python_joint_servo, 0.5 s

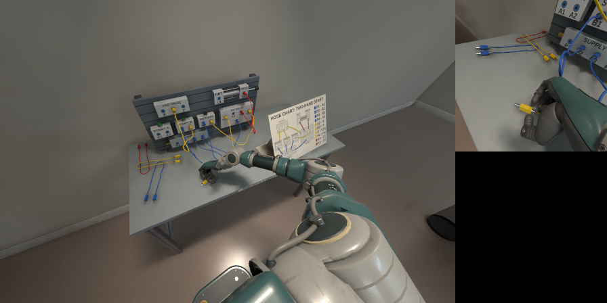R joints 29 52 -52 88 85 -37 -1, 520 -169 781, -16 41 -90, 93 36 0, 13, tips 17 27 107, 17 67 108, 6 43 74, -10 40 66, -21 40 59. Torso joints 731. Base. Head -32 48. Camera 120 -46 1450, 57 -35 -74, -53 -85 0
arm.servo_j([0.514, 0.915, -0.910, 1.533, 1.490, -0.639, -0.023])
arm.gripper.move(0.013)
arm.move_thumb(0.017, 0.027, 0.107)
arm.move_index(0.017, 0.067, 0.108)
arm.move_middle(0.006, 0.043, 0.074)
arm.move_ring(-0.010, 0.040, 0.066)
arm.move_little(-0.021, 0.040, 0.059)
torso.move(0.731)
base.move(0.000, 0.000, 0.000)
head.move(-0.557, 0.836)

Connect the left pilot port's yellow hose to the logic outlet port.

arm.servo_j([0.502, 0.847, -0.923, 1.458, 1.465, -0.603, -0.052])
arm.move_thumb(0.017, 0.027, 0.106)
arm.move_index(0.017, 0.067, 0.107)
arm.move_middle(0.006, 0.044, 0.073)
arm.move_little(-0.022, 0.040, 0.059)
head.move(-0.556, 0.836)
